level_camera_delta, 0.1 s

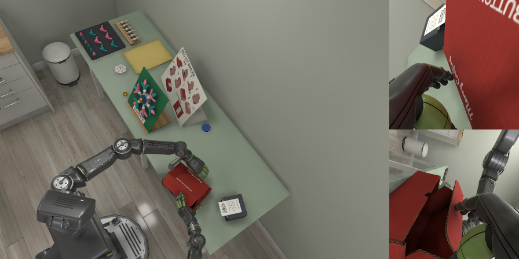R 119 1458 349, 34 36 87, -91 -13 40, 96, tips 15 -12 123, 21 105 124, 4 106 126, -13 107 122, -28 101 104. L 157 1528 542, 15 98 15, -76 2 65, 96, tips 15 12 123, 21 -106 124, 4 -107 126, -13 -107 122, -28 -103 103. Base. Camera 2444, 9 88 47, 100 -10 0

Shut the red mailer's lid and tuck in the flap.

R503501504503501496500t499500501i501500500m500499500r500499500l500502498 L500500500t500500500i500500500m500500500r500500500l500498500 B500500500
